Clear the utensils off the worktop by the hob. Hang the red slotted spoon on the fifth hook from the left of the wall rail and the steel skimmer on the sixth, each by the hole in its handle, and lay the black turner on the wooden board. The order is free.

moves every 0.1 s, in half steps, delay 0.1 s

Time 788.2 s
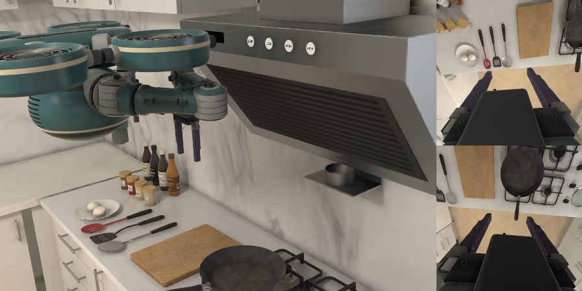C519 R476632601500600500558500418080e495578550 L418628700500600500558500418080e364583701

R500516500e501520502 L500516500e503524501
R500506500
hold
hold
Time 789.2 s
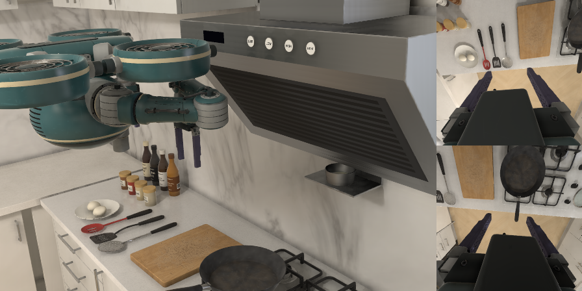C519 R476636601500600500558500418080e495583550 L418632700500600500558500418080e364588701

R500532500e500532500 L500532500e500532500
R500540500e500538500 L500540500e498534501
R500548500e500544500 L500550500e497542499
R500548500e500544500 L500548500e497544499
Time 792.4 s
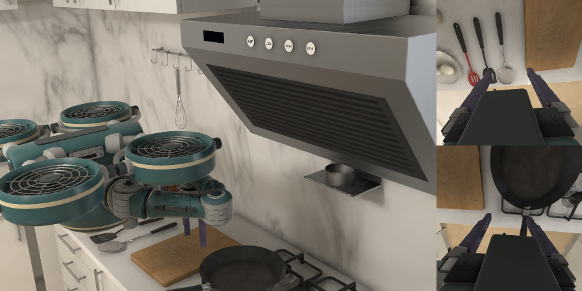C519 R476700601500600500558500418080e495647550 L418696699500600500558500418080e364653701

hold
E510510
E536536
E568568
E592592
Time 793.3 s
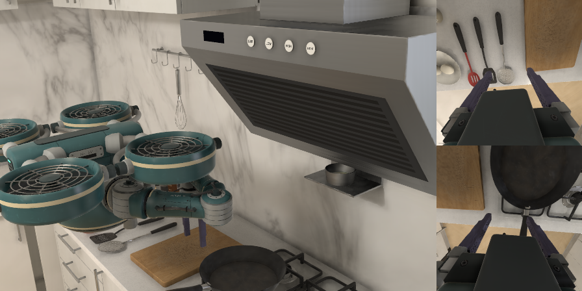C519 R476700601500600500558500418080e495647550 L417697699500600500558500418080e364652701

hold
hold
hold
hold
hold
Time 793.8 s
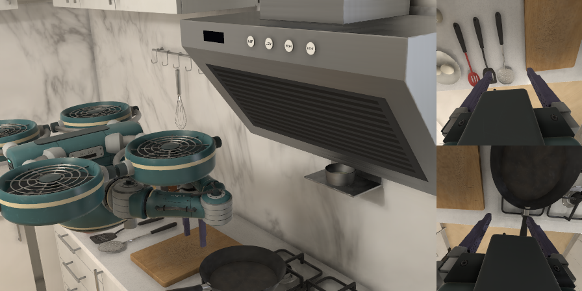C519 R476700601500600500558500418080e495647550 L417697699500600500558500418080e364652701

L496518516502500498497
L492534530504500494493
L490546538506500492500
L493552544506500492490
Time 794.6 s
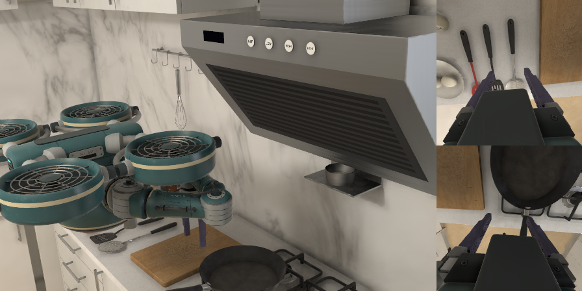C519 R476700601500600500558500418080e495647550 L414714714509599506557500418067e355651698

L493562548510500488500
L495562546510500486497
L497560542510500486500
L498556538510500488497
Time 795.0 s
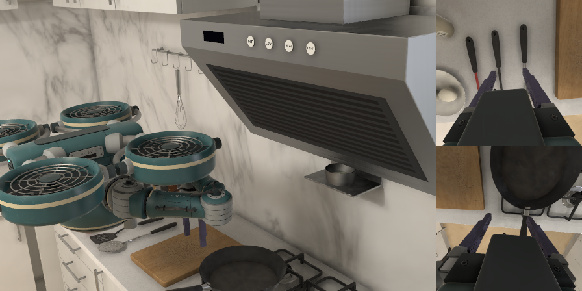C519 R476700601500600500558500418080e495647550 L413728724518597513557500418060e353651697

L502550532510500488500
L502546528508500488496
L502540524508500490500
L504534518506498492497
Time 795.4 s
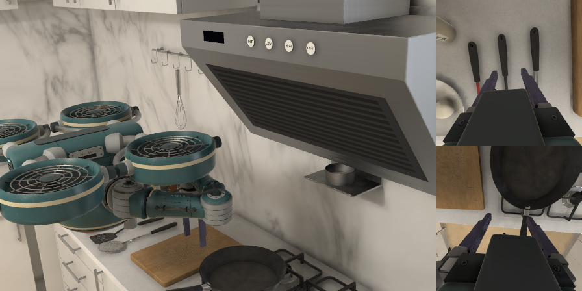C519 R476700601500600500558500418080e495647550 L413738731527595519557500418053e353655697

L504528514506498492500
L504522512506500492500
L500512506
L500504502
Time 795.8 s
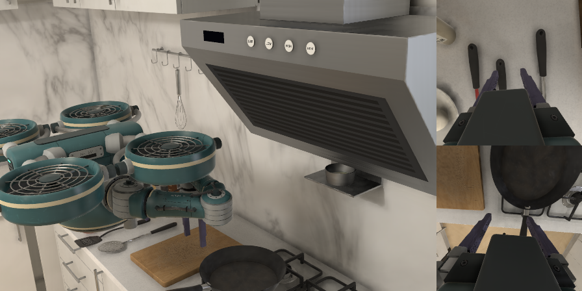C519 R476700601500600500558500418080e495647550 L413744734532592522558500418050e354658697

hold
hold
L490498498
L478496496
L470496496
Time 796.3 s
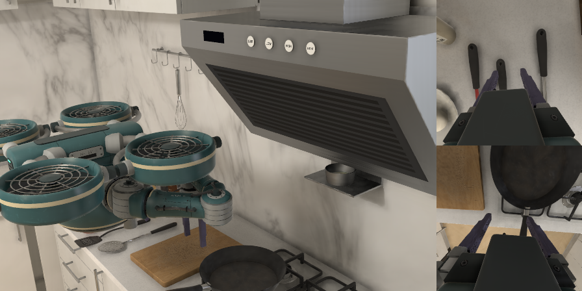C519 R476700601500600500558500418080e495647550 L413744734532592523558500418050e354658696

L468496494
L468498492500498500500
L470502492
L474508492
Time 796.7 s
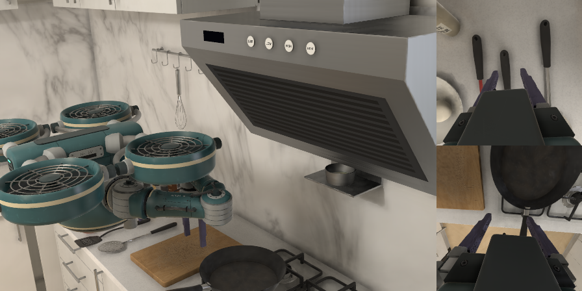C519 R476700601500600500558500418080e495647550 L406743732532592523558500419050e350653696

L480512492
L486516494
L488520494
L492522496500498500500
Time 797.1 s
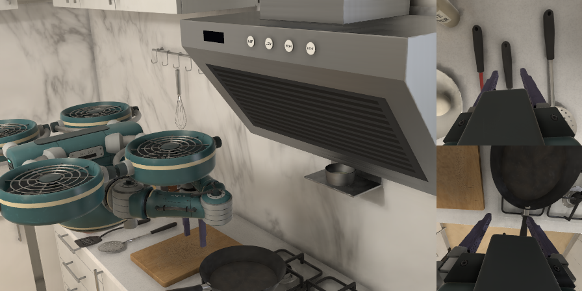C519 R476700601500600500558500418080e495647550 L402746731532592523558500419050e349652695

L496522498
L498520498
L500516500
L500510500
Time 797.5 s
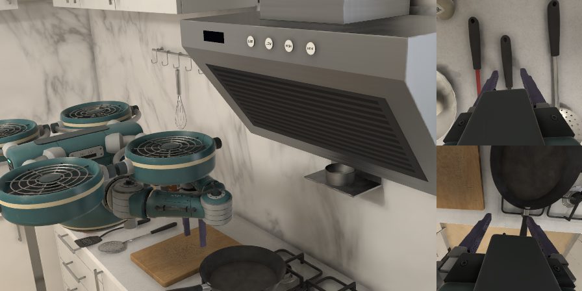C519 R476700601500600500558500418080e495647550 L400750730532592523559500419050e350654695

hold
hold
hold
L498500506500500500485
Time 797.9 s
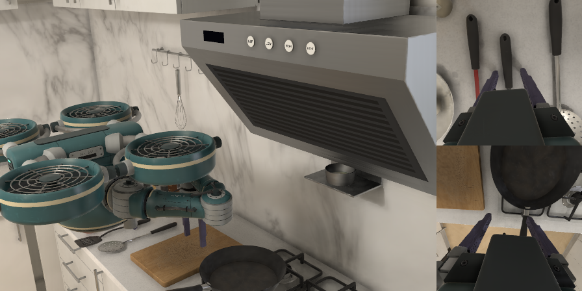C519 R476700601500600500558500418080e495647550 L400752730532592523559500419050e350655695

L496502510500500500460
L496502508500500500460
L498500502500500500460
L500500500
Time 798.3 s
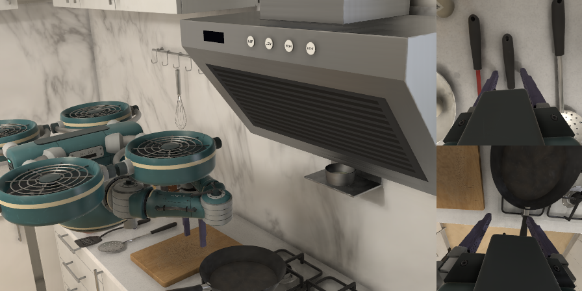C519 R476700601500600500558500418080e495647550 L400752732532592523559500419050e350656695

L500500500500500500460
hold
hold
hold
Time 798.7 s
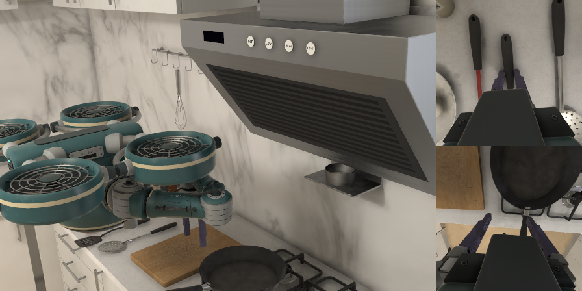C519 R476700601500600500558500418080e495647550 L400752732532592523559500419021e350656695

hold
hold
L500488500
L500474498
L504464498
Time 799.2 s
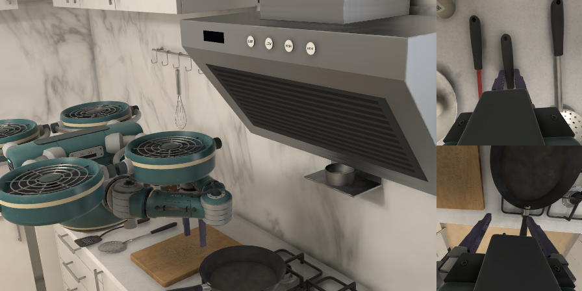C519 R476700601500600500558500418080e495647550 L400750732532592524559500419021e350655695

L508462498
L514462498
L518462496
L524464494
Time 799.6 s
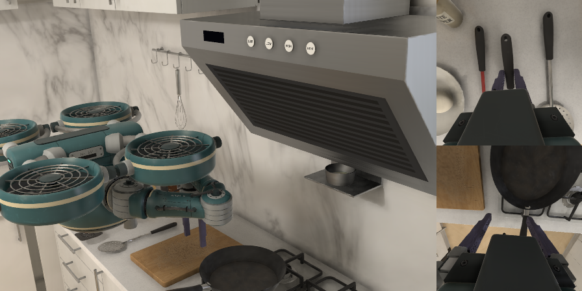C519 R476700601500600500558500418080e495647550 L402742731532592524559500419021e349650695

L530464490
L536466488
L544466485
L554468479
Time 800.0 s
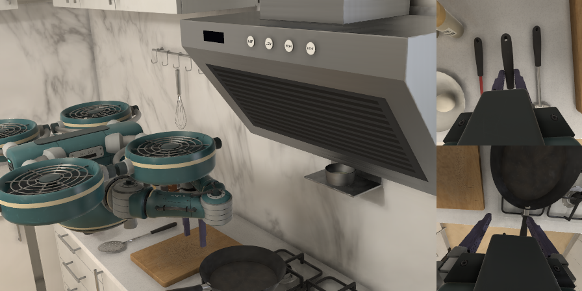C519 R476700601500600500558500418080e495647550 L409734729531592524559500419021e348647695

L560472475
L566476469
L572480463
L579486457
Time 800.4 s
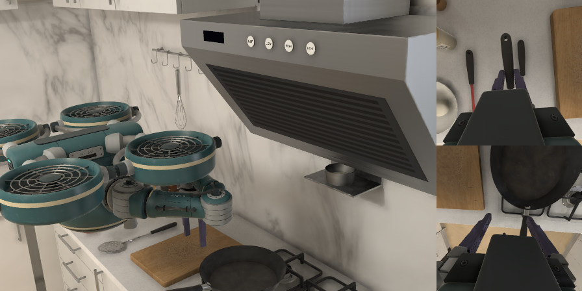C519 R476700601500600500558500418080e495647550 L422729723531592523559500419021e352652696

L585490453e560554513
L585492449
L585494445
L583498441
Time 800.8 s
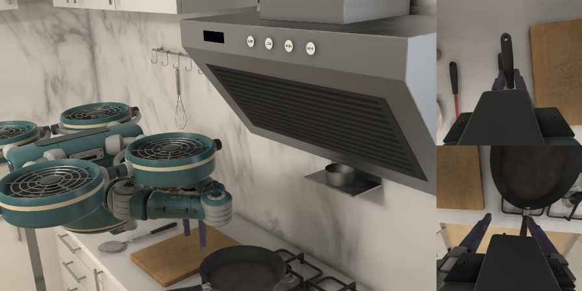C519 R476700601500600500558500418080e495648550 L440726713531592524559500419021e364663699

L583504441
L579508443
L573512443
L565514447
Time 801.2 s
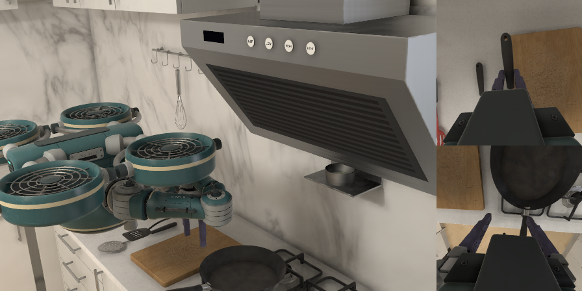C519 R476700601500600500558500418080e495648550 L458728700531592523559500419021e382673697

L559518451
L551520457
L544522459
L536524468
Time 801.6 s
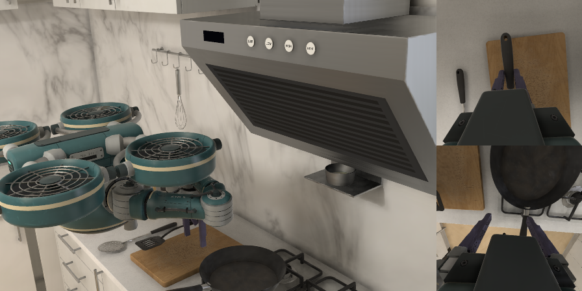C519 R476700601500600500558500418080e495648550 L470732690531592524559501419021e396678691

L530526474500498500500
L520526482
L514526486
L508524490
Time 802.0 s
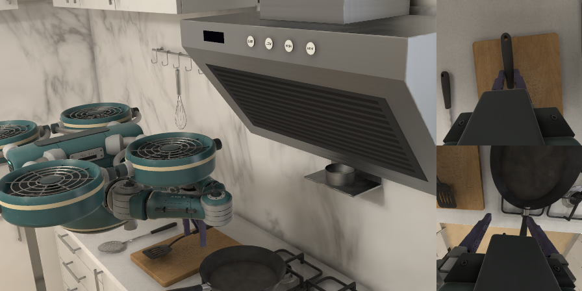C519 R476700601500600500558500418080e495648550 L476737685531592524560501420021e403681686

L506520492e504500494
L500512498
L500504500
hold
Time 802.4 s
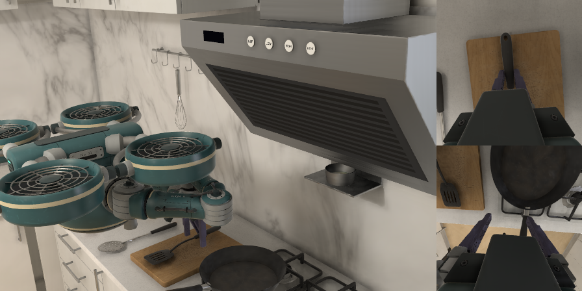C519 R476700601500600500558500418080e495648550 L476741684531592524560501420021e404682684

hold
E498501
E482510
E452526
E418544
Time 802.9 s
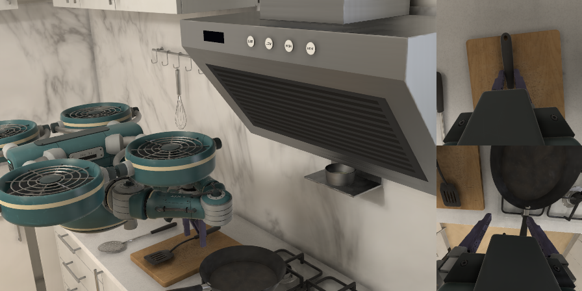C519 R476700601500600500558500418080e495648550 L476741684531592524560500420021e404682684

E394557
E387561
E400554
E431537
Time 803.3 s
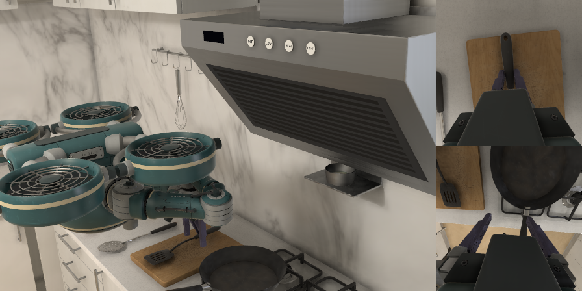C519 R476700601500600500558500418080e495648550 L476741684531592524560500420021e404682684

hold
hold
hold
hold
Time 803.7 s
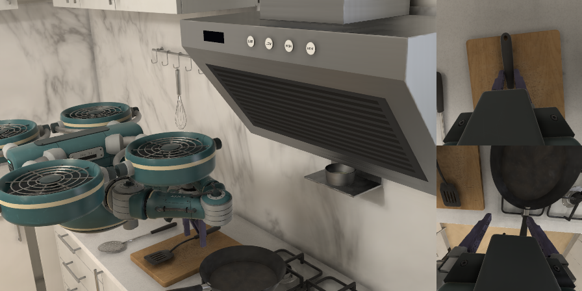C519 R476700601500600500558500418080e495648550 L476741684531592524560500420021e404682684

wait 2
L500504500
L500508500
L499510498
L500512497
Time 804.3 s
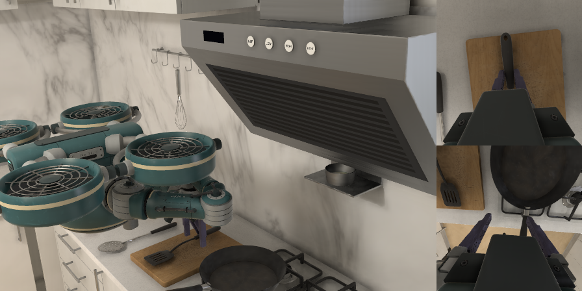C519 R476700601500600500558500418080e495648550 L476742684531592524560501420021e404682684

L500514497
L499514498
L500510500
L500508500
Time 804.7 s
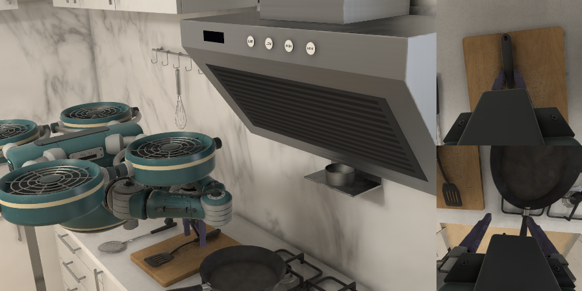C519 R476700601500600500558500418080e495648550 L476745683531592524560500420021e404683683

hold
hold
hold
L498504501
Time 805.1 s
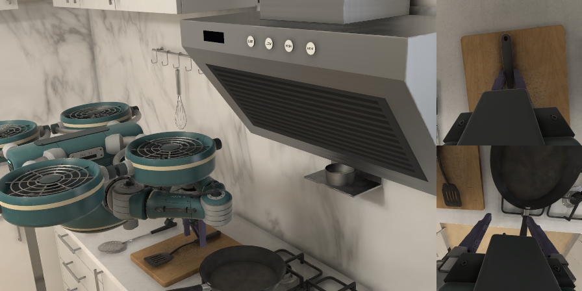C519 R476700601500600500558500418080e495648550 L476746683531592524560500420021e404684683

L498508501500500500529
hold
hold
hold
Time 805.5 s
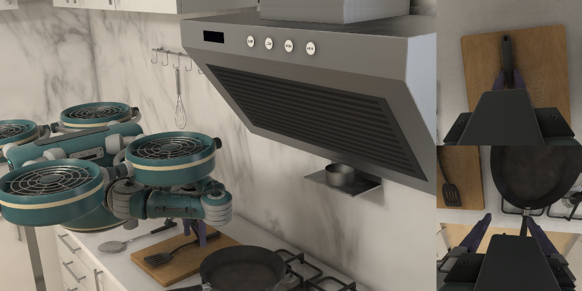C519 R476700601500600500558500418080e495648550 L476746684531592524560500420021e404684683

hold
hold
hold
hold
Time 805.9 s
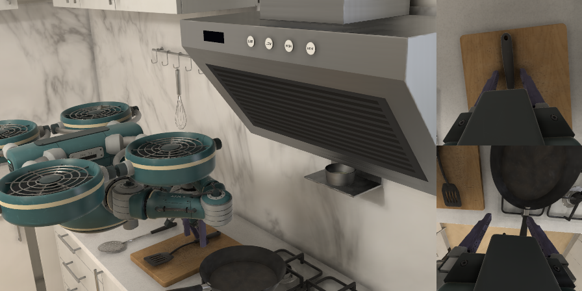C519 R476700601500600500558500418080e495648550 L476747684531592524560500420050e404684682

hold
hold
L497488500
L494476499
L490470500
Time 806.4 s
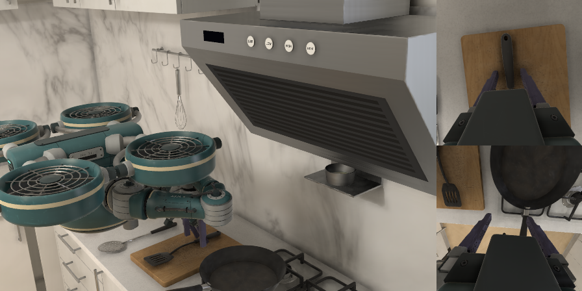C519 R476700601500600500558500418080e495648550 L476745683531592524560500420050e404684683

L487468503
L480466510502500499500
L474466515
L464470523
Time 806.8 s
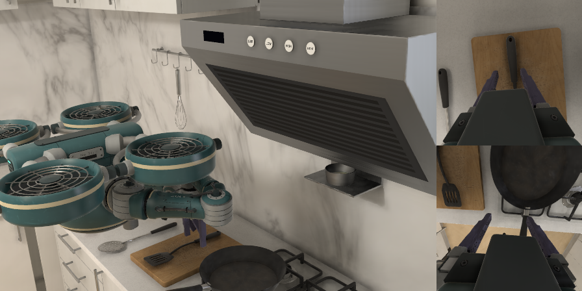C519 R476700601500600500558500418080e495648550 L472738685532592524560500420050e401682686

L458470527
L450472534500502500500
L444476536500502497500
L439484539
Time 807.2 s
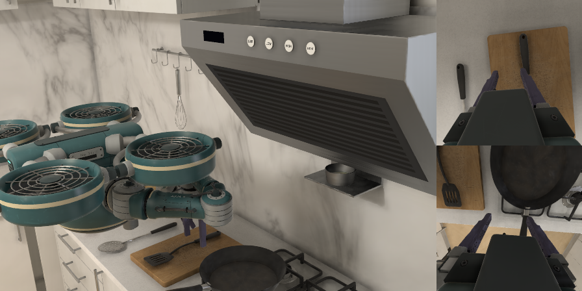C519 R476700601500600500558500418080e495648550 L463731691533591524559500419050e392679692

L436490542
L433496544
L434502546502500499500e429460517
L436506545
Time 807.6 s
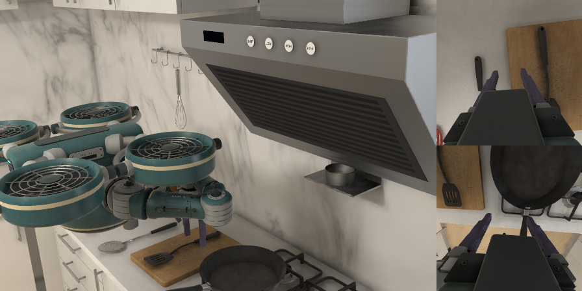C519 R476700601499600500558500418080e495648550 L449730700534591524559500419050e376674697

L439510542
L445518540
L449526539
L457530533502502499500
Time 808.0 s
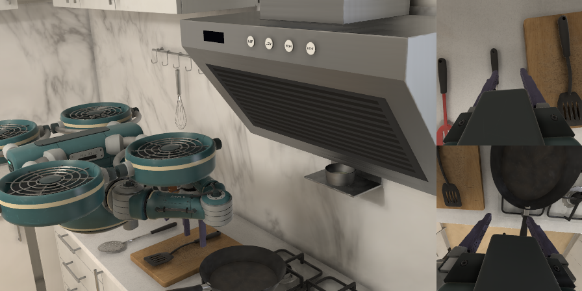C519 R476700601499600500558500418080e495648550 L436733709534591525559500419050e363665698

L464530528
L472532522
L480532520
L487530515
